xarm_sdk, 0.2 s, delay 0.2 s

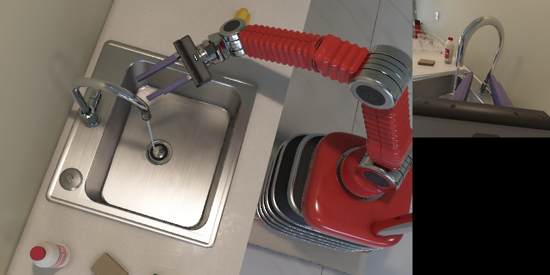R 715 23 1114, 71 68 -19, 71 -69 15, 46. Camera 488 439 2299, 3 -27 -96, -96 -28 5
arm.set_servo_cartesian([715.0, 22.9, 1114.3, 141.9, -76.1, 83.0])
arm.set_gripper_position(307)

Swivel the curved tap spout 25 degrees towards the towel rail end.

arm.set_servo_cartesian([653.2, 62.8, 1157.5, 169.5, -75.9, 47.3])
